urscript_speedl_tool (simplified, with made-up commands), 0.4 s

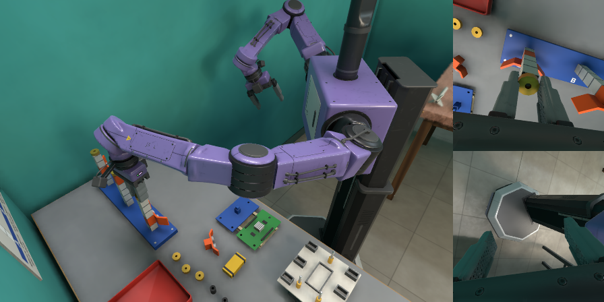R 148 566 983, 49 87 -4, 84 -48 -25, 94. L -284 571 506, 0 100 0, -80 0 61, 28. Base. Camera 758, -4 64 77, 100 6 0

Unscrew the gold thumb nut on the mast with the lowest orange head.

right: speedl(in_tool([-0.001, 0.000, 0.001, 0.00, 0.00, 0.00]), a=5)
right: rq_move(0)
left: speedl(in_tool([0.000, 0.000, 0.000, 0.00, 0.00, -2.22]), a=5)
left: rq_move(205)
set_base([0.000, 0.000, 0.000])
